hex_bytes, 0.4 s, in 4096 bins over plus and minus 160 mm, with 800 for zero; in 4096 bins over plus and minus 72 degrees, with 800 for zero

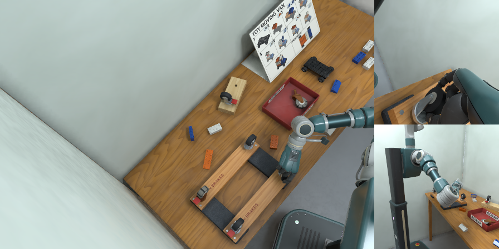R 223 1308 371, -27 95 -14, -19 -20 -96, 30, tips 13 20 124, 17 83 125, 6 46 63, -10 43 56, -22 41 51. Base. Camera 1413, -13 90 42, 99 14 0

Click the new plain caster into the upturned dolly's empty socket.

7FE801803800800800A597F976E8158018978098007FA80D800800800800800800800800800
